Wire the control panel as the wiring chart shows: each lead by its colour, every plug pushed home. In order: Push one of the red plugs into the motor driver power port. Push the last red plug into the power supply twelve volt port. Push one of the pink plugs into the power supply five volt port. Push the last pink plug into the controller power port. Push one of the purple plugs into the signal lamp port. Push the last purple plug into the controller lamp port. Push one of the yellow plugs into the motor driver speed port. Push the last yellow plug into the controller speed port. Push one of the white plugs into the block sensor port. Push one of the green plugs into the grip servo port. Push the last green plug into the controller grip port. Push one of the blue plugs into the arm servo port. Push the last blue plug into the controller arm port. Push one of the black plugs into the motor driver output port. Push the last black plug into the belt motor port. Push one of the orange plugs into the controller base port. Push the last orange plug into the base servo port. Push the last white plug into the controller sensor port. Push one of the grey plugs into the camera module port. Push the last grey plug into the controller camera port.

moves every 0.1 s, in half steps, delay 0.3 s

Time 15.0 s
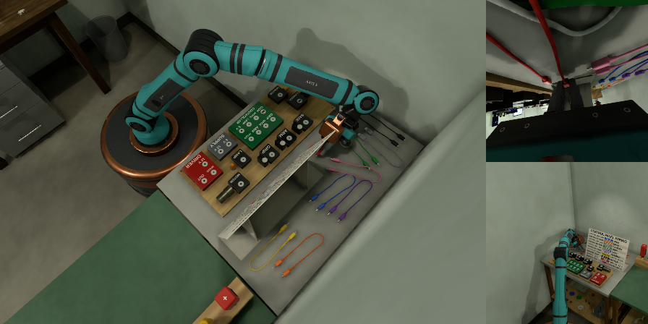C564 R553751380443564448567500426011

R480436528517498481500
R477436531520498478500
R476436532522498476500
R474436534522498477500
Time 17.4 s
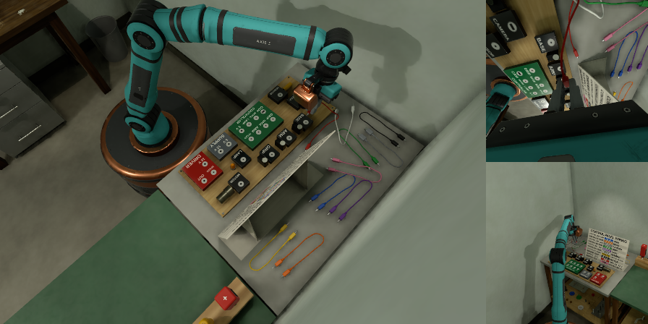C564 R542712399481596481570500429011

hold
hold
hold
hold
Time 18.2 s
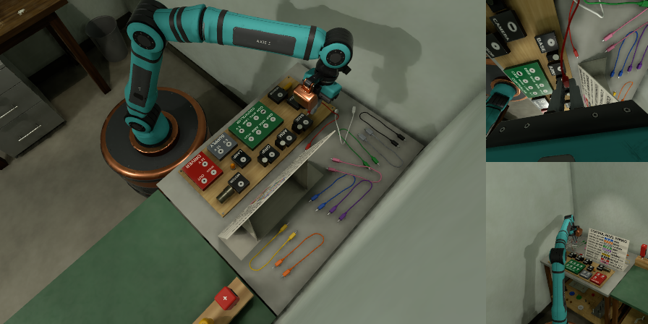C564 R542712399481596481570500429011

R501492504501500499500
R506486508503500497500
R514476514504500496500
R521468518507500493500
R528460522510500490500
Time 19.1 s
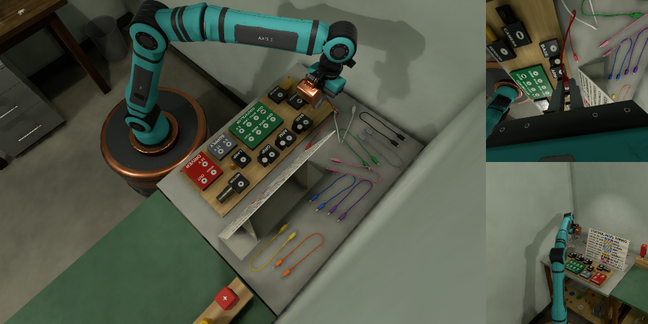C564 R545708402484597484570500429011

R536448527513500487500
R534450525513500487500
R528450523513500487500
R520448520513500487500
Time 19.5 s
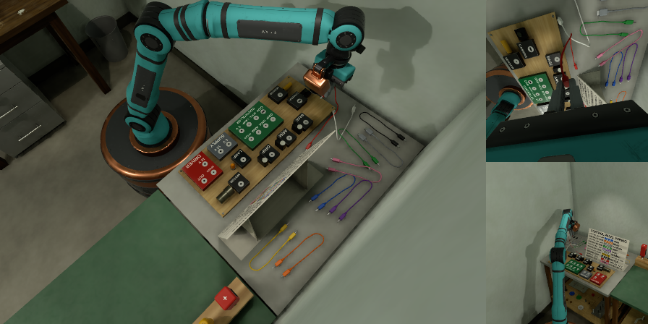C564 R553699407492599491571499429011

R510442513513500487500
R503440506513500487500
R496440501514500486500
R493440501514500486500
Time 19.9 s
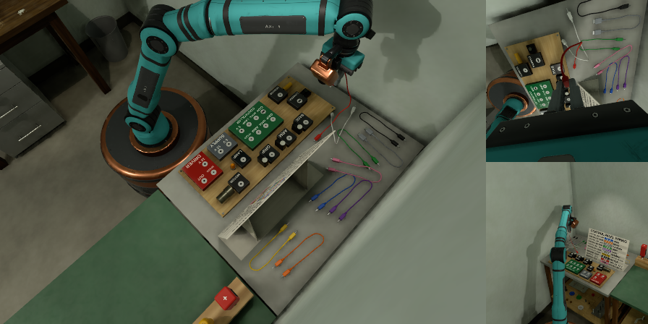C564 R558690412499600499570500429011

R492440500514500486500
R492440500513500487500
R493442499514500486500
R493440501514500486500
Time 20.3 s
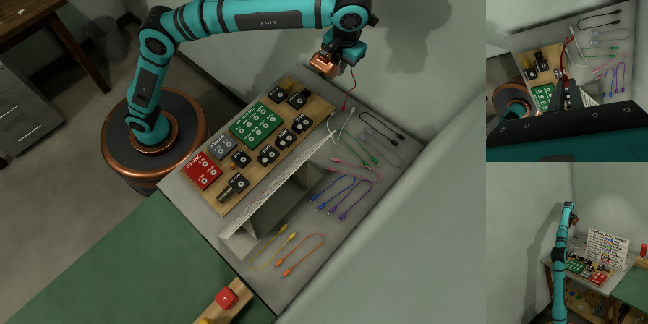C564 R559681412507600506570500429011

R492440500514500486500
R493444499511500489500
R493452499510500490500
R497466500508500491500
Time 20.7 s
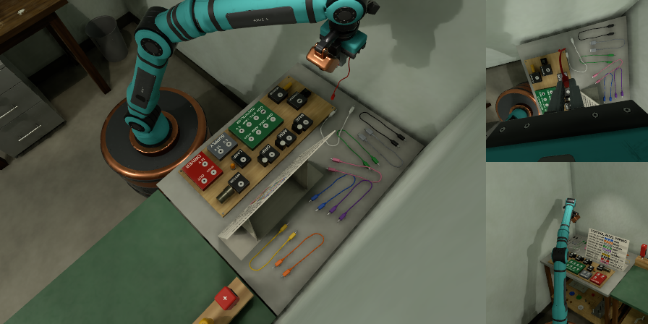C564 R558669412516597516570500429011

R496476501
R497486500
R497492500500500497500
R497496500
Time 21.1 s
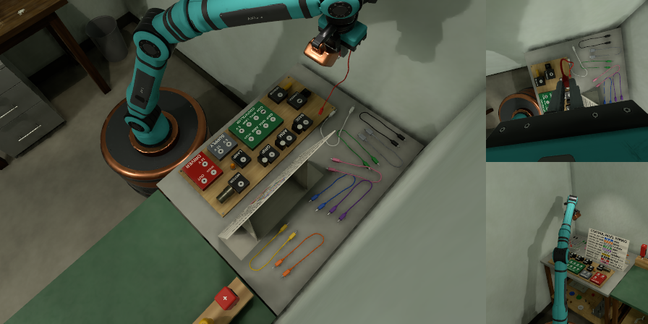C564 R557661412522595522570500429011

hold
hold
hold
hold
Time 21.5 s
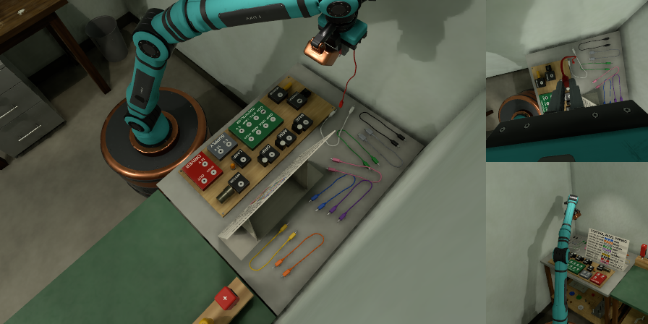C564 R557659412524594523570499429011

hold
hold
hold
hold
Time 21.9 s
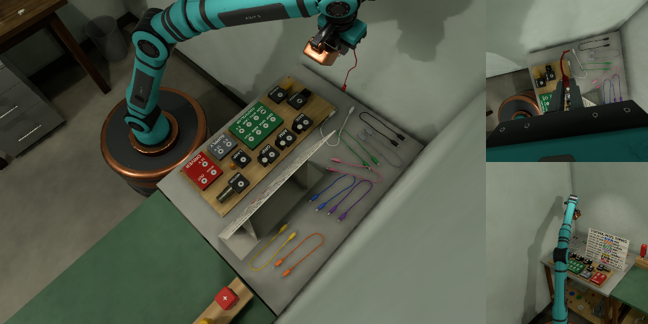C564 R557659412524594523570499429011

hold
hold
hold
hold
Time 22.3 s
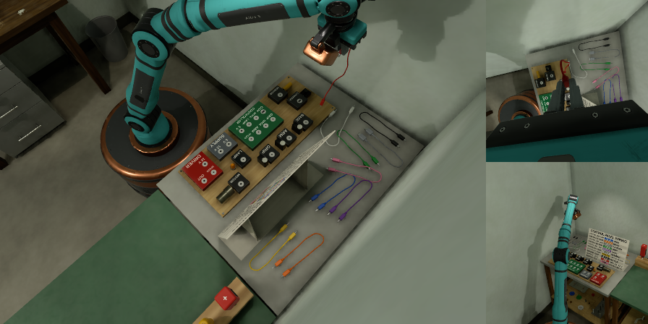C564 R557659412524594523570499429011

hold
hold
hold
hold
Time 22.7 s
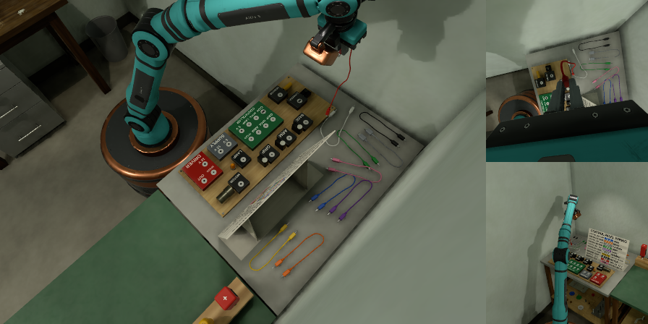C564 R557659412524594523570499429011

hold
hold
hold
hold
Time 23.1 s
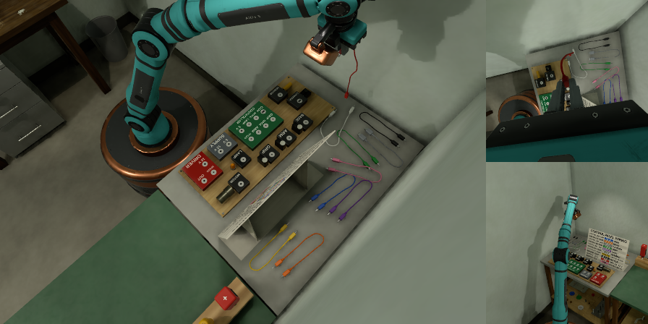C564 R557659412524594523570499429011

hold
hold
hold
hold
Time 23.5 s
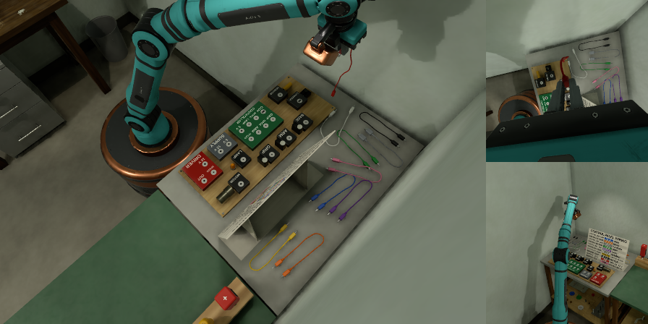C564 R557659412524594523570499429011

hold
hold
hold
hold
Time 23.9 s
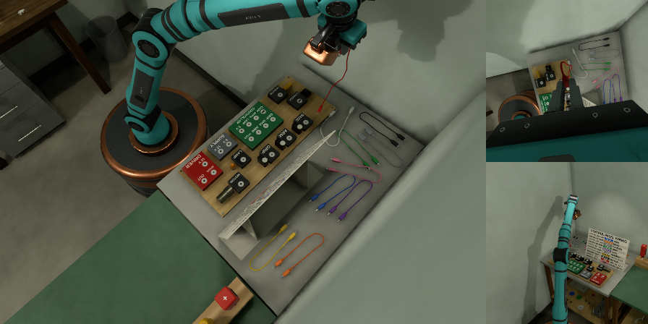C564 R557659412524594523570499429011

hold
hold
hold
hold
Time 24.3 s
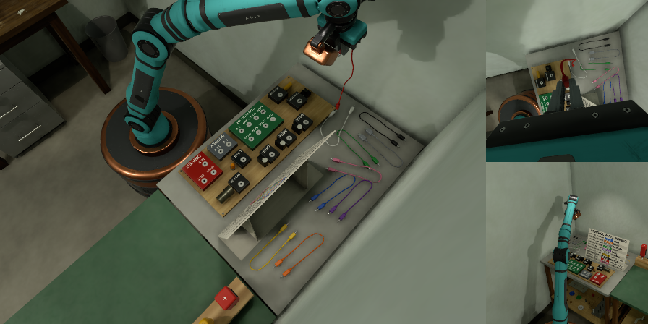C564 R557659412524594523570499429011

hold
hold
hold
hold
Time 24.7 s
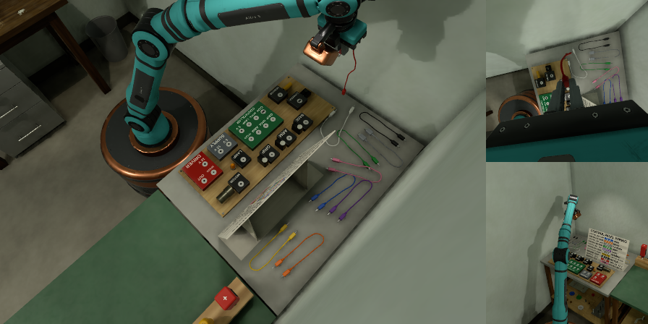C564 R557659412524594523570499429011

hold
hold
hold
hold
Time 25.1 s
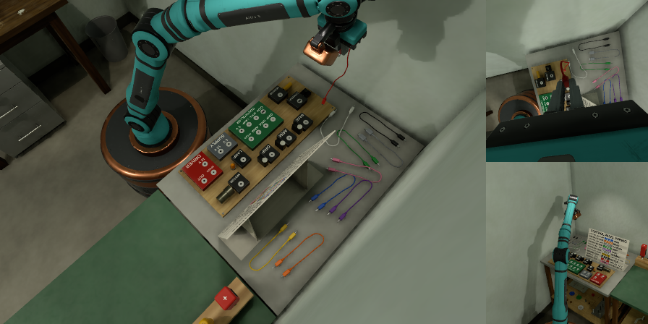C564 R557659412524594523570499429011

hold
hold
hold
hold
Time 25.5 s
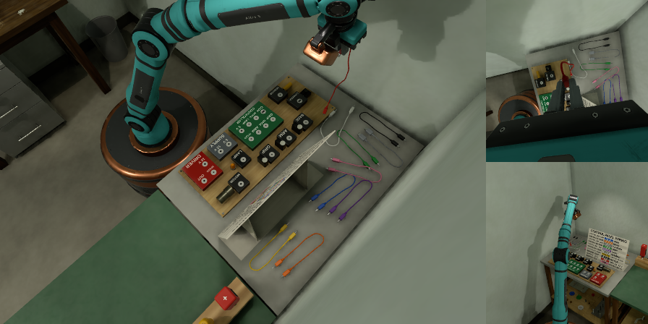C564 R557659412524594523570499429011

hold
hold
hold
hold
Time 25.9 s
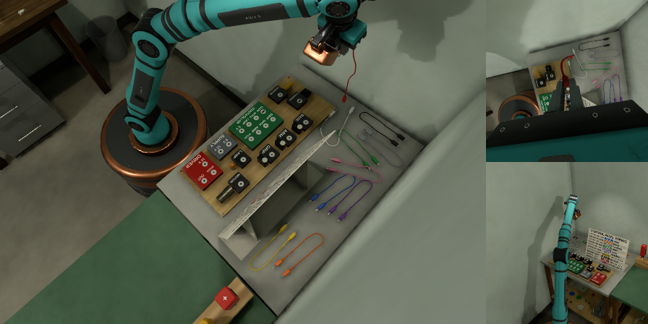C564 R557659412524594523570499429011

hold
hold
hold
hold
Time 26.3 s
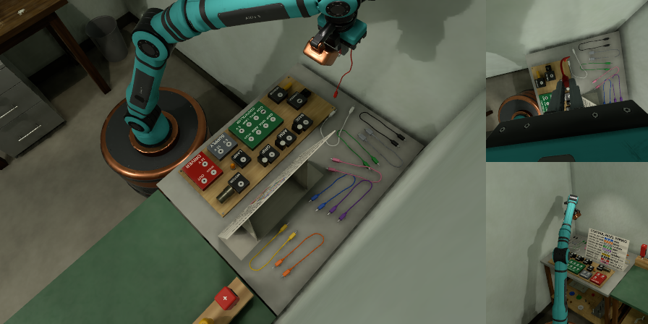C564 R557659412524594523570499429011

hold
hold
hold
hold
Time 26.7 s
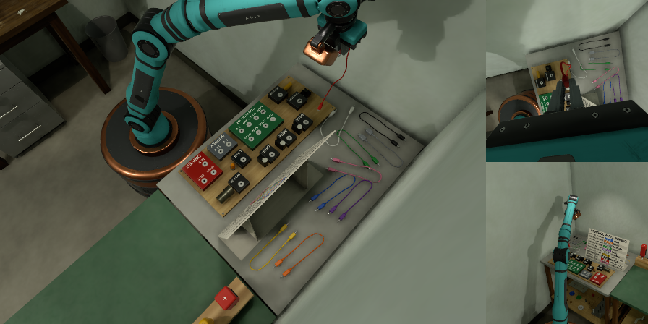C564 R557659412524594523570499429011

hold
hold
hold
hold
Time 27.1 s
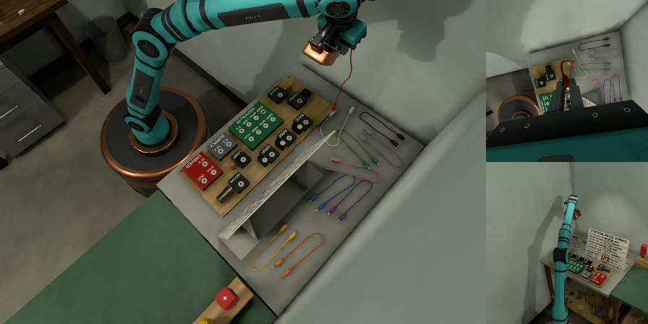C564 R557659412524594523570499429011

hold
hold
hold
hold
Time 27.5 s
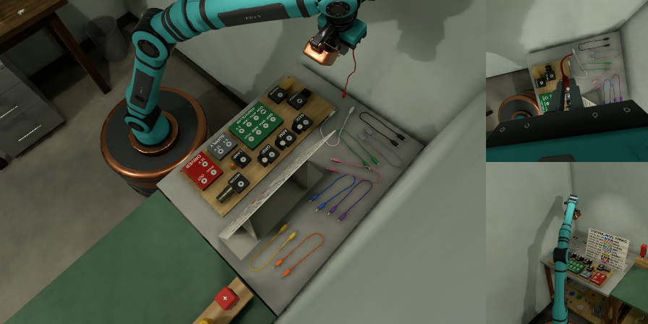C564 R557659412524594523570499429011

hold
hold
hold
hold
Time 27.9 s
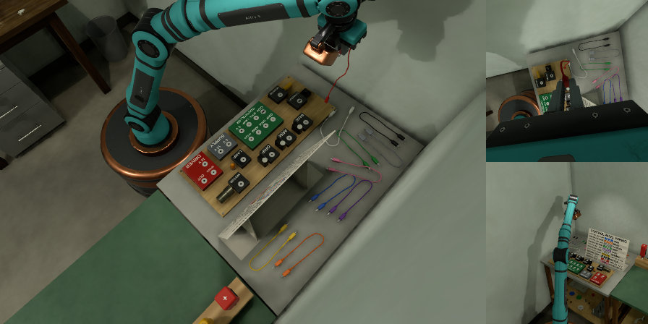C564 R557659412524594523570499429011

hold
hold
hold
hold
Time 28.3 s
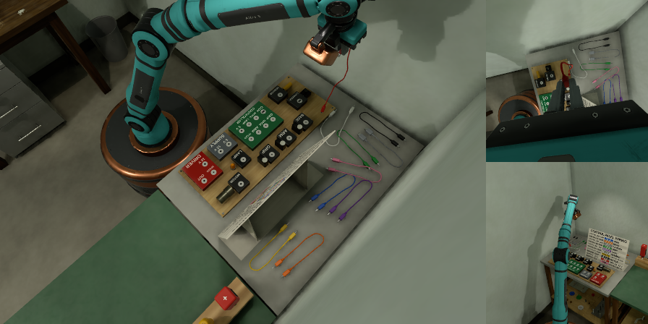C564 R557659412524594523570499429011

hold
hold
hold
hold
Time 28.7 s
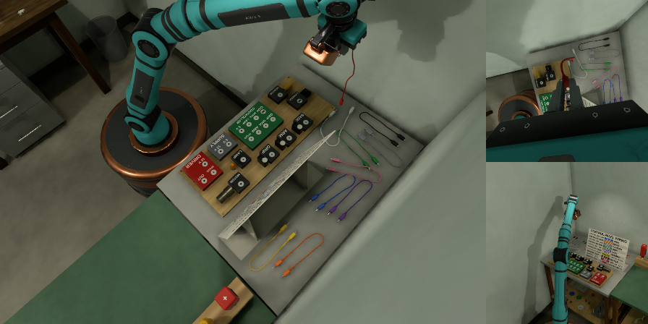C564 R557659412524594523570499429011

hold
hold
hold
hold
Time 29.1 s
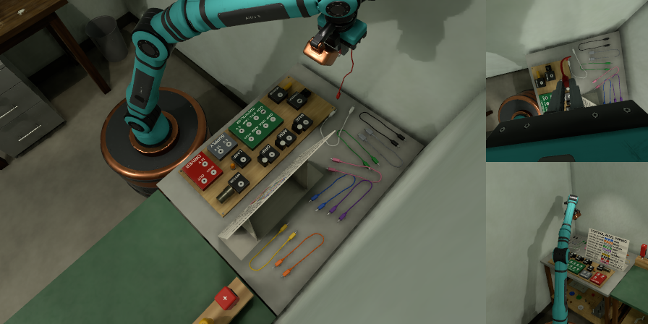C564 R557659412524594523570499429011

hold
hold
hold
hold
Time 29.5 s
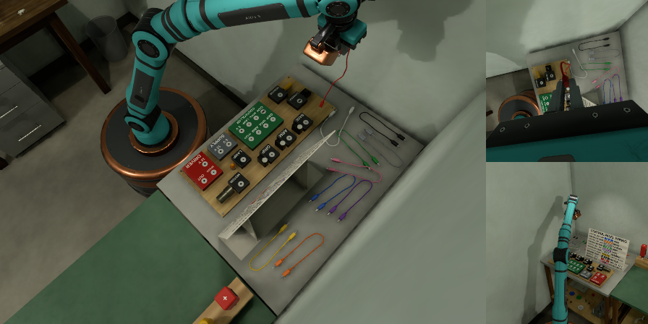C564 R557659412524594523570499429011

hold
hold
hold
hold
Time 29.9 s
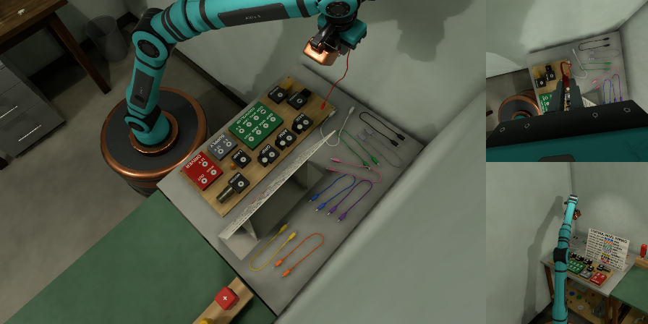C564 R557659412524594523570499429011

hold
hold
hold
hold
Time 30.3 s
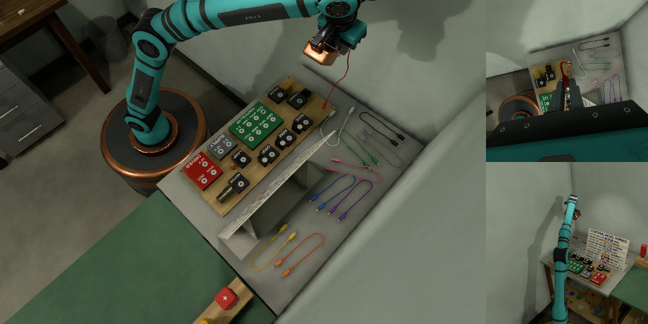C564 R557659412524594523570499429011

R494496500
R490496499
R484496499
R480496497501500499500
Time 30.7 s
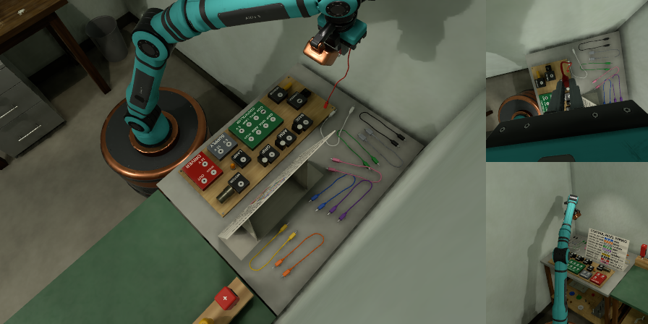C564 R557659412524594523570499429011

R475498497
R470496496
R466496497501500499500
R462496496
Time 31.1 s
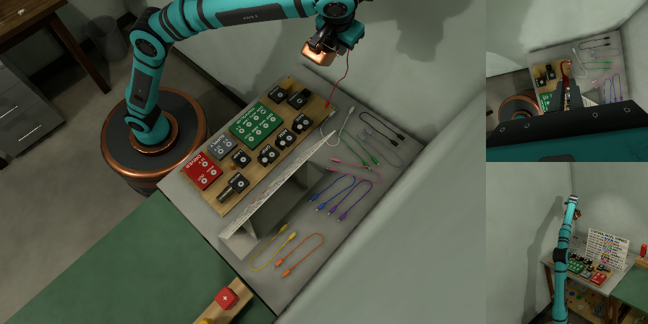C564 R556659411524594523570499429011

R455498495501500499500
R449496492501500499500
R445496490501500499500
R442496490501500499500
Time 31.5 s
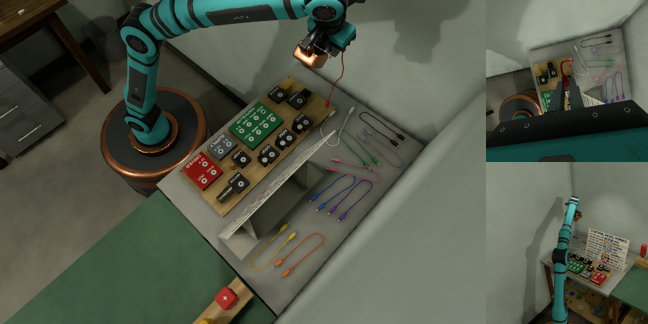C564 R550659411525594524570499429011

R441498492503500497500
R439498493
R439496493
R439496493501500499500
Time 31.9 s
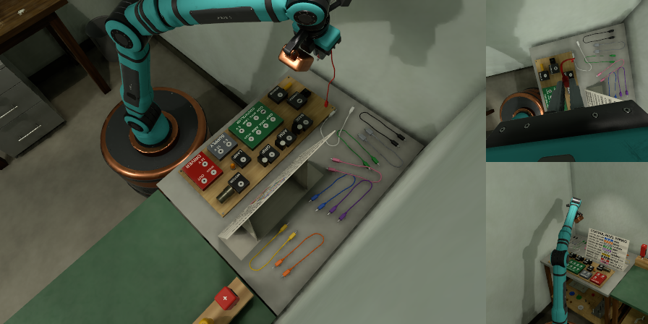C564 R541659409526593525570500429011

R442498493
R441496492503500497500
R441496492
R441496492503500497500
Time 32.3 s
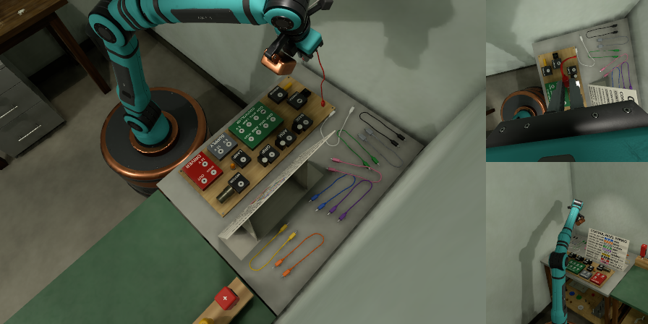C564 R532659408527593526570500429011

R441498492
R441498492501500499500
R439496493501500499500
R439496493503500497500
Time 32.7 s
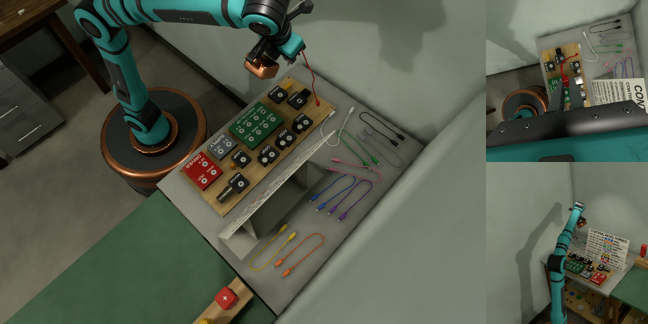C564 R520659406529592528570500429011

R439498490
R441498492501500499500
R441498492501500499500
R439498493
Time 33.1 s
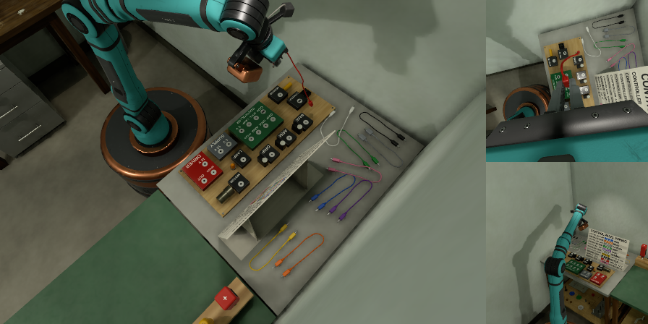C564 R510660404530591529570500429011

R442496493503500497500
R445496493
R452496492
R456498493501500499500
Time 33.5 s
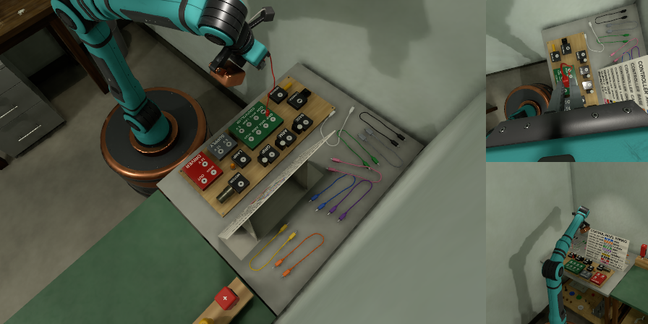C564 R499660403531590530570500429011

R463498495
R466498497
R472498497
R476498499
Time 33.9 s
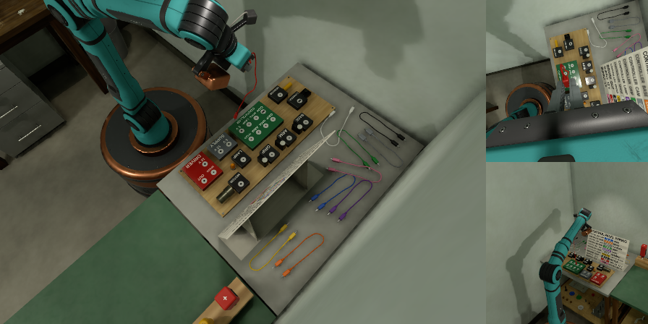C564 R491660401532589531570500429011

R483498500
R487498502501500499500
hold
hold
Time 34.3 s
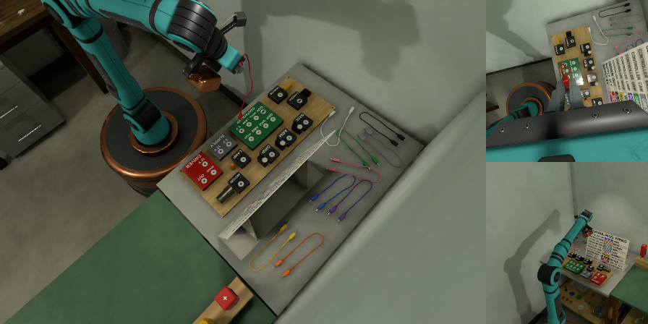C564 R486660401533589532570500429011

hold
hold
hold
hold
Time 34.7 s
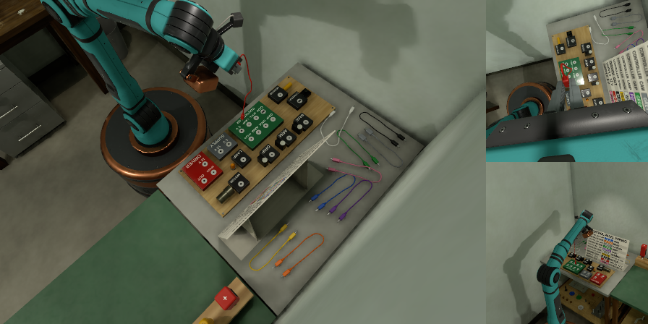C564 R484660401533589532570500429011

hold
hold
hold
hold
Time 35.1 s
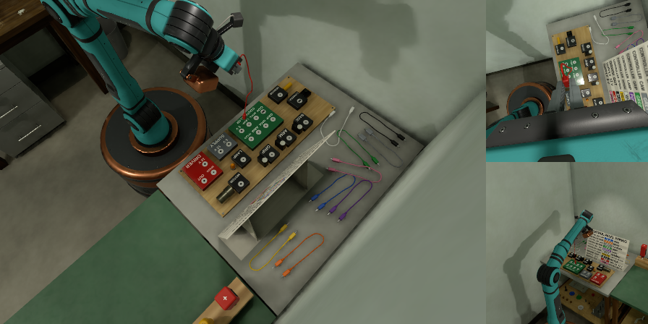C564 R484660401533589532570500429011

hold
hold
hold
hold
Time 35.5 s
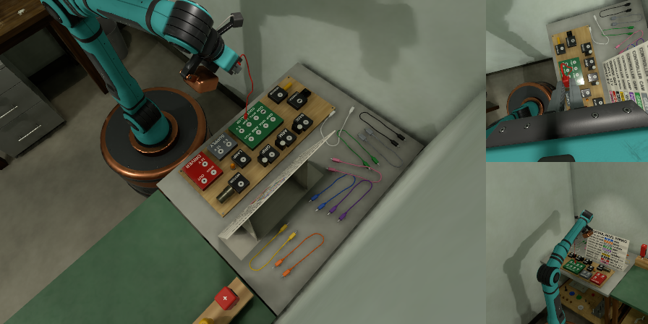C564 R484660401533589532570500429011

hold
hold
hold
hold
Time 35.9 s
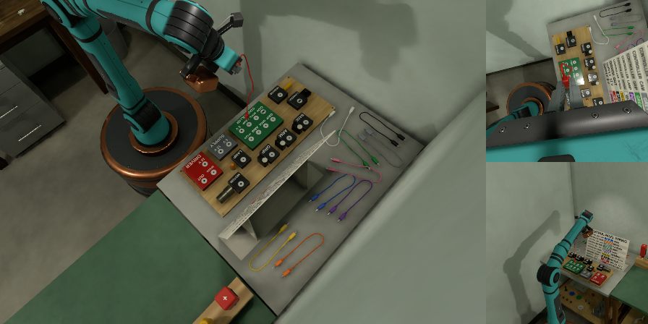C564 R484660401533589532570500429011

hold
hold
hold
hold
